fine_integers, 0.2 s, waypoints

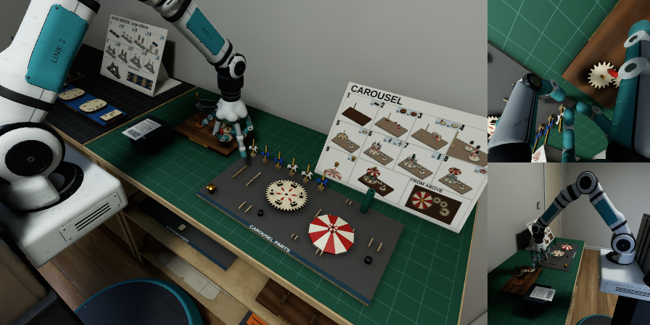R 583 -65 79, 1 1 -100, 97 -26 0, 25, tips 0 -20 132, 112 -36 130, 12 17 133, -12 16 133, -111 -36 131. Base. Camera -31 -570 644, 61 45 -65, 60 -80 1
58316,-6466,7903,-24883,-19132,-166,2464,0,-2030,13231,11219,-3606,12983,1204,1660,13268,-1169,1641,13286,-11139,-3616,13060,0,0,0

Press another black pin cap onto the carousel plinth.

51846,-15661,7216,-24280,-19871,-37,2449,0,-2006,13239,11358,-3641,12891,1175,1654,13179,-1192,1659,13304,-11278,-3629,12922,-8,-40,-1
